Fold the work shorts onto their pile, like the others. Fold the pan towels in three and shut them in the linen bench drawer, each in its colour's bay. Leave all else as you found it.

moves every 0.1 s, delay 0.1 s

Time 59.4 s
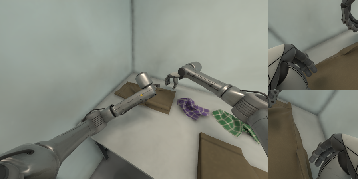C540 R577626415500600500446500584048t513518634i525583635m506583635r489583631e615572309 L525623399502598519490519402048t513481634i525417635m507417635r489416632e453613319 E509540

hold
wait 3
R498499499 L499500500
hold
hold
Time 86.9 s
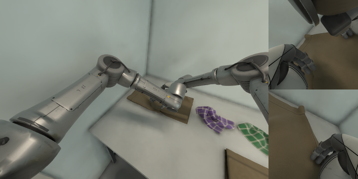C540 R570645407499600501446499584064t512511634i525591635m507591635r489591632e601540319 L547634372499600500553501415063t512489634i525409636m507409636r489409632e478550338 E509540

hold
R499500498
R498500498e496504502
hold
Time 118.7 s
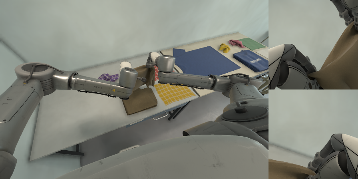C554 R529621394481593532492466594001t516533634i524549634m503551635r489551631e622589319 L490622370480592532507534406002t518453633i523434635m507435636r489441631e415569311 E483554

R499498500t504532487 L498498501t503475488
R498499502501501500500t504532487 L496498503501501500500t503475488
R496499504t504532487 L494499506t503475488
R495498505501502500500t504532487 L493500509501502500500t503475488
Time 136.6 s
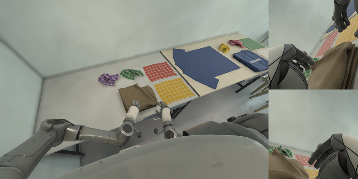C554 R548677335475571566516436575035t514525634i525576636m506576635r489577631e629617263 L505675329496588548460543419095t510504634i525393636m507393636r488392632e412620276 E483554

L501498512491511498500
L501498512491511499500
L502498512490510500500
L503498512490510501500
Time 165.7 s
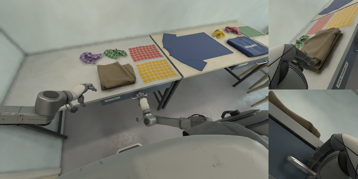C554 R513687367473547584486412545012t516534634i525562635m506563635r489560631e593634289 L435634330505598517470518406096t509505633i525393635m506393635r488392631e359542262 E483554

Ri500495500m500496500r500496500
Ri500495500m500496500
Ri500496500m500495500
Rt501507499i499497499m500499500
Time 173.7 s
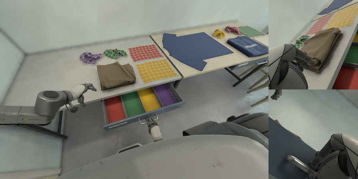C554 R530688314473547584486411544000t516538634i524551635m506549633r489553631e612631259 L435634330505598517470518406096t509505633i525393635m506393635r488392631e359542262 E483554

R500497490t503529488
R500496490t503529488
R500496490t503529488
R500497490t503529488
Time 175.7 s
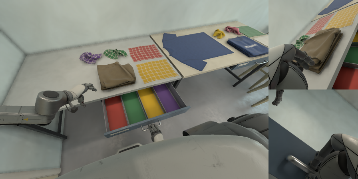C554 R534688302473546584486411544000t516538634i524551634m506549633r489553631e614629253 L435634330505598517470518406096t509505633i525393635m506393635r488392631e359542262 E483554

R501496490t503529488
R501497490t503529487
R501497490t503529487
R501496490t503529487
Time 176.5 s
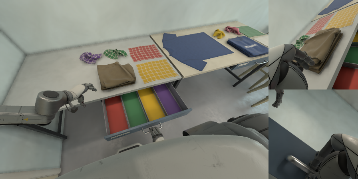C554 R536688297473546584486411544000t516537633i523550634m506549633r489552631e615629250 L435634330505598517470518406096t509505633i525393635m506393635r488392631e359542262 E483554

R502497491t503530487
R502496491t503529488
R502496491t503529488
R502496490t503529488
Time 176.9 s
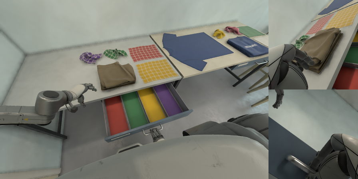C554 R537688295473547584486412544000t516537633i522550634m506549633r489552631e615628249 L435634330505598517470518406096t509505633i525393635m506393635r488392631e359542262 E483554

R502496490t503529488
R502497490t503529488
R502497490t503530488i498487494r500498499
R503497490t503529488
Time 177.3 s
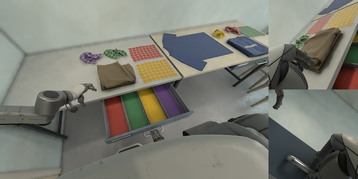C554 R538688293473546584486411544000t516537633i522550634m506549633r489552631e616628248 L435634330505598517470518406096t509505633i525393635m506393635r488392631e359542262 E483554

R502496491t503529488
R502496491t503529488i495488494
R502497491t503530487
R502497491t503530487
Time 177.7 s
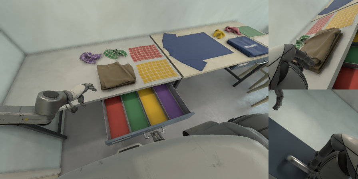C554 R539688290473547584486411544000t516537633i523550634m506549632r489552631e616628246 L435634331505598517470518406096t509505633i525393635m506393635r488392631e359542262 E483554

R502496491t503530488i498487494
R502496491t503529488
R503497491t503529488
R503497490t503530488
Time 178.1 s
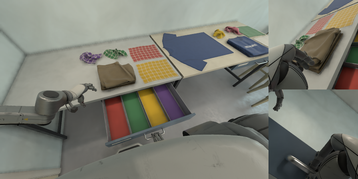C554 R539688288473546584486411544000t516537634i524550634m506549632r489552631e616627245 L435634331505598517470518406096t509505633i525393635m506393635r488392631e359542262 E483554

R503497491t503530487
R502497492t503530487
R502497494t503530488
Rt503529488
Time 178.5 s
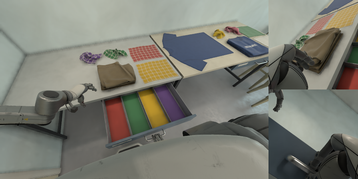C554 R540688286473546584486411544000t516537633i524550634m506549632r489552631e616627244 L435634331505598517470518406096t509505633i525393635m506393635r488392631e359542262 E483554

Rt503529488
Rt503530487
Rt503530488
R501497496t503529488
R502497494t503529487
R502498493t503529487
R502498492t503529487
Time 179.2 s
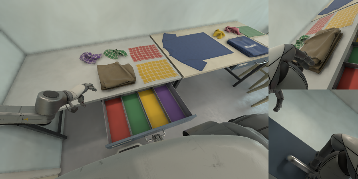C554 R540688285473546584486411544000t516537633i524550634m506549633r489552631e617627244 L435634331505598517470518406096t509505633i525393635m506393635r488392631e359542262 E483554

R502497492t503529488
R502497492t503529488
R502497492t503529488
R502497492t503529488
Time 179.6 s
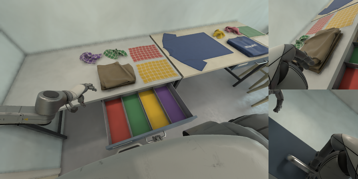C554 R541688284473546584486411544000t517538633i524551634m506549633r489552631e617627243 L435634331505598517470518406096t509505633i525393635m506393635r488392631e359542262 E483554

R501497493t503529487
Rt503529487
Rt503529487
Rt503529488
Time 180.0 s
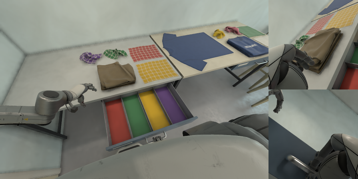C554 R541688282473546584486411544000t517538633i524551634m506549633r489552631e617627242 L435634331505598517470518406096t509505633i525393635m506393635r488392631e359542262 E483554

Rt503529488
R500499499500500500500t503529488
Rt503529488
Rt503529488
Rt502528488i497486493
Rt501519493i498491496m500499499
Rt500505499i500498499m500499500r500499500
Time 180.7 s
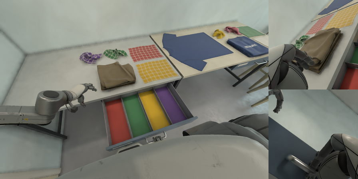C554 R541688283473546584486411544000t517538633i523550634m506549632r489552631e616627242 L435634331505598517470518406096t509505633i525393635m506393635r488392631e359542262 E483554

Rt500499500i501501500m500501500r500501500
Ri500501500
Rt500500499i500501500m500502499r500502500
Rt500500499i500502500m500502500
Rt500498499i500504500m500504500r500504500
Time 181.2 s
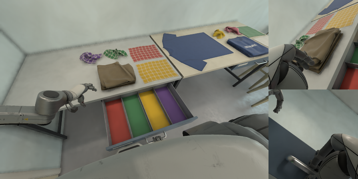C554 R541688283473546584486411544000t516535634i524552634m506550632r489554631e617627242 L435634331505598517470518406096t509505633i525393635m506393635r488392631e359542262 E483554

Rt499494501i500511501m500512502r500508500
Rt498489501i501516501m500516502r500514500
Rt498488501i501517501m500516502r500517501
Rt498489500i501515500m500514501r500511500
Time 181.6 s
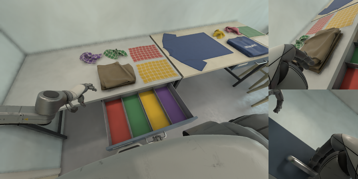C554 R541688282473546584486411544022t515527634i524565635m507565634r488565631e617627242 L435634331505598517470518406096t509505633i525393635m506393635r488392631e359542262 E483554

Rt499493500i500511500m500512501r500511500
Rr500507500
Rt500499500
Rt500502500
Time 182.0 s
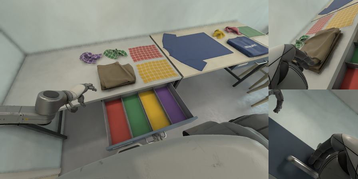C554 R541688282473546584486411544044t513519634i525578635m507578635r488579631e617627242 L435634331505598517470518406096t509505633i525393635m506393635r488392631e359542262 E483554

hold
Rt500503500
hold
R501499498
R502497496t500501500
R503495493
R504495492
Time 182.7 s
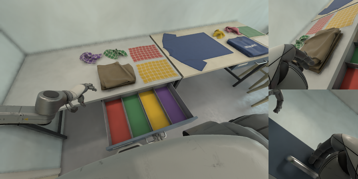C554 R542687282473547584486411544041t514522634i525579635m507579635r488579631e618626242 L435634331505598517470518406096t509505633i525393635m506393635r488392631e359542262 E483554

R504495491
R505495491
R505494491
R506494490
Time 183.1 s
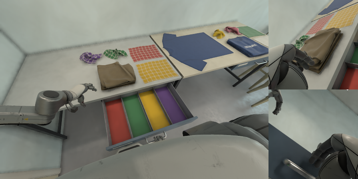C554 R543685278473547584486412544041t514522634i525579635m507579635r488579631e619625240 L435634331505598517470518406096t509505633i525393635m506393635r488392631e359542262 E483554

R506494490
R505495491
R503496492
R503497494
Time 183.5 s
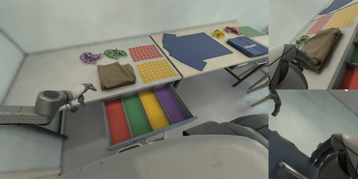C554 R545683275473547584486412544041t514522634i525579635m507579635r488579631e621623239 L435634331505598517470518406096t509505633i525393635m506393635r488392631e359542262 E483554

R502497496
hold
hold
R503495502498499499500m500499500 L505498501500499500500t500498500i500501500m500501500
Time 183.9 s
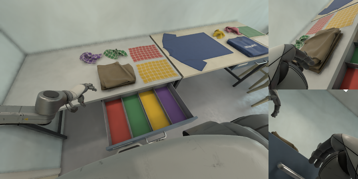C554 R546682273473547584486411544041t514522634i525579635m507579635r488579631e622622238 L435634331505598517470518406096t509505633i525393635m506393635r488392631e359542262 E483554

R507489506496499498500t500501500r500498500 L510497504500497500500t501494500i500505500m500504500r500504500
R512483511494498498500t500507499i500497499m500498499 L517496507499496501500t501491500i500508500m500507500r500507500
R514477516493497497500t500501500i500499500m500499500r500499500 L523496508498495501500t502490500i500510500m500510500r500510500
R516472521491497496500t500503500i500498500m500499500 L528496510498493501500t502490501i500510500m500511500r500511500e520500535
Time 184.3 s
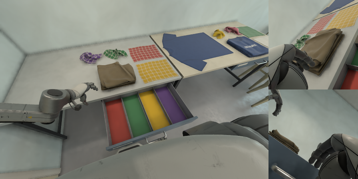C554 R549678276473552581483415549038t514524634i525578635m507578635r488578631e628617241 L439633333504599516473517405086t510500633i525398635m506397635r488396631e361543267 E483554

R517469524490497496500t500508499i500495500m500497500e519478512 L531495511499492500500t502489501i500510500m500511500r500511500e524501538
R517469525490496496500t500499500i500501500m500500501e533460525 L532495512499492500500t502489500i500510500m500511500r500511500
R517469525489495496500i500501500m500501500e531456531 L531496512499493501500t502490500i500511500m500511500r500510500
R516470526489496496500e526454531 L531495512499493501500t501491500i500511500m500511500r500510500
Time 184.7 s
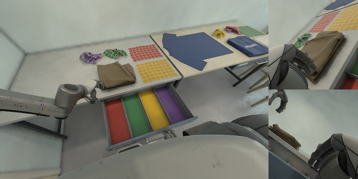C554 R555666285474565571475424560029t515530633i525574635m506576635r488578631e642602249 L451631338503599514484514402059t512486634i525411635m506411635r488410631e370543282 E483554

R514474526490496496500 L530497511498492501500t501492500i500505500m500505500r500505500
R514476527490496496500 L528496511498492500500t500498500i500505500m500505500r500505500
R514478528490496496500 L527497510499493500500t500497500r500504500
R512479528490497496500 L526498510499493501500t500495499i499504499m500503499e531502525
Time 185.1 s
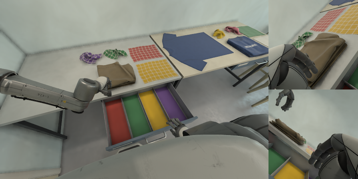C554 R561656296474578557466438570036t514525634i525577635m507577635r488578631e651582262 L463630343500599511495511401040t514477634i525420635m506421635r489419631e383544296 E483554

R511481527490497496500 L526498509499492501500t500499500i500501500m501501500r500501500
R511485528491497496500 L526497509499493500500t500498500i500501500r500501500
R511488529493497496500 L526498508499495500500t500501500i500499500e529502518
R509489529495498496500 L525499509499495500500t500501500e530501517
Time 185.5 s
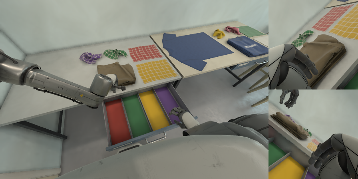C554 R566649308477587543459452577036t514524634i525577635m507577635r488578631e654563274 L475630348499600508506509401035t514475634i525423635m507423635r489422631e395546305 E483554

R507489530495498496500 L525500508499495500500e530502515
R505489531495498496500 L525499508500495499500e528505513
R503489532495497496500 L524501507500495499500e528506512
R501490533495498497500 L523502506499495500500
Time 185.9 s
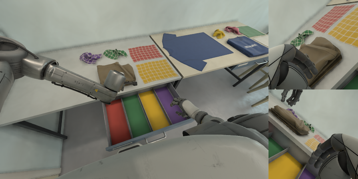C554 R569645322481592534453461579036t514524634i525577635m507577635r488578631e653550282 L486630352499600507514507401036t514476634i525423635m507423635r489423631e407546312 E483554

R500490535495498497500 L522500507499495500500
R499492535495498496500 L522501506500495500500
R497492536495497496500 L522502506500495500500
R495492537494498496500 L522503506499495499500e526506506
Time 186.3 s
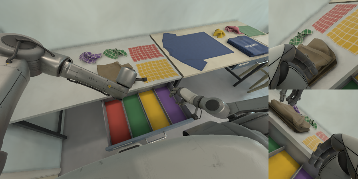C554 R570641338486596524448472581036t514524634i525577635m507577635r488578631e650541289 L497630356498600505522505403036t514476634i525423635m507423635r489423631e421549317 E483554

R494492539495498496500 L521502506499495499500e525504505
R492493540495498496500 L520502506500495500500e525506504
R492494540495498496500 L519503506500495500500e524508503
R490494540495498496500 L519504506499495499500e525507503
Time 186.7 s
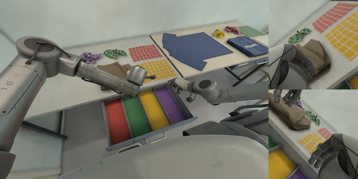C554 R567640353490598516444481581036t514524634i525577635m507577635r488578631e649543294 L505633359498600503529503404036t514476634i525423635m507423635r489423631e429552318 E483554

R489495541495498496500 L519505505499495499500
R488495541495498496500 L519505504500496500500
R487494542495498496500e480498536 L518505504500496500500
R487495539496498496500e478495536 L515504503499496500500
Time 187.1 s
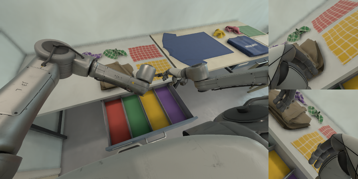C554 R562638373496600506440493580036t514524634i525577635m507577635r488578631e640543310 L514635362499600501536502407036t514476634i525423635m507423635r489423631e442555319 E483554

R488495535497498497500 L512504503499496499500
R491497527497499497500 L509503502500497499500
R494497518 L506501501501498500500
R497498509500500499500 L503500499
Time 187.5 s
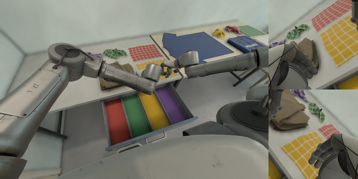C554 R558636386499600501438499578036t514524634i525577635m507577635r488578631e634541318 L519637363499600500541500409036t514476634i525423635m507423635r489423631e447557319 E483554

hold
L499499499500500500500
hold
hold
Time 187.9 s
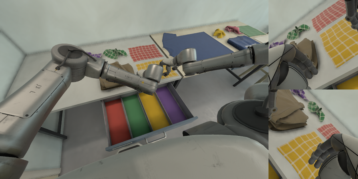C554 R557636388500600500438500578036t514524634i525577635m507577635r488578631e632541321 L520637364499600500541501409036t514476634i525423635m507423635r489423631e448557319 E483554

hold
R499499498 L499499498
R498498498 L498499498
R498498498
hold
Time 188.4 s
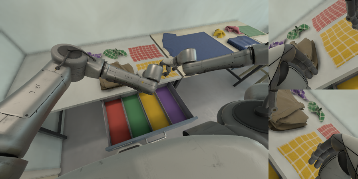C554 R557636388500600500438500578036t514524634i525577635m507577635r488578631e632541320 L520637364499600500541501409036t514476634i525423635m507423635r489423631e448557319 E483554

hold
hold
B499499501
B497495503
B495489507
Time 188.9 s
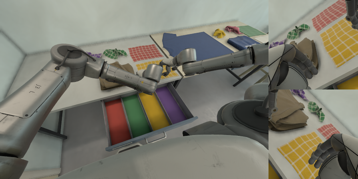C554 R557636388500600500438500578036t514524634i525577635m507577635r488578631e633541320 L520637364499600500541501409036t514476634i525423635m507423635r489423631e448557319 E483554

B492483511
B489478514
B486473517
B484468521
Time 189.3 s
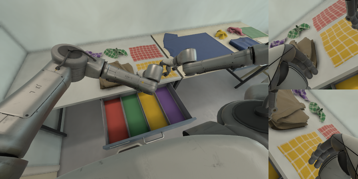C554 R558636388500600500438500578036t514524634i525577635m507577635r488578631e633541320 L520637364499600500541501409036t514476634i525423635m507423635r489423631e448557319 E483554

B482463525
B480458528
B478453530
B476450532
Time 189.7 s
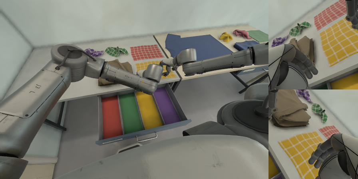C554 R558636388500600500438500578036t514524634i525577635m507577635r488578631e633541320 L520637364499600500541501409036t514476634i525423635m507423635r489423631e448557319 E483554

B474446534
B473443537
B472440539
B471439539
